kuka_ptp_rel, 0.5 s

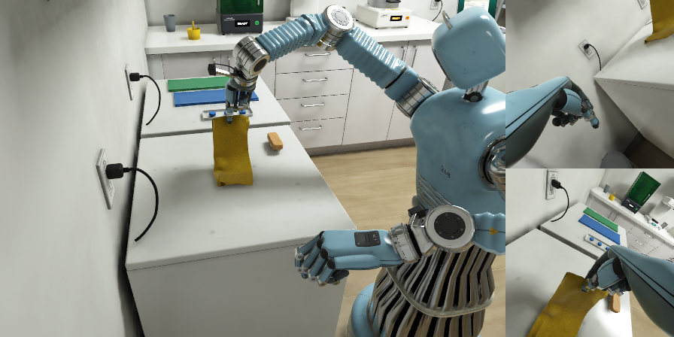R joints 137 61 -120 78 96 -95 130, 634 -305 150, 18 23 -96, -4 -97 -24, 0, tips 17 75 127, 19 91 126, 7 70 68, -10 64 57, -22 63 50. L joints 70 110 -62 132 55 -26 54, 549 241 63, 16 -5 -99, -92 34 -17, 8, tips 17 -66 127, 16 -112 128, 6 -70 81, -9 -63 72, -20 -61 63. Torso joints 239. Camera 766 667 600, -17 -82 -54, -98 20 0

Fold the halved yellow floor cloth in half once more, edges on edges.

R: PTP_REL {A1 -6.85, A2 11.54, A3 -2.33, A4 1.11, A5 -1.15, A6 12.63, A7 -6.29}
L: PTP_REL {A1 0.10, A2 0.02, A3 0.08, A4 0.04, A5 0.18, A6 -0.10, A7 -0.11}
L: GRIP(7.0)
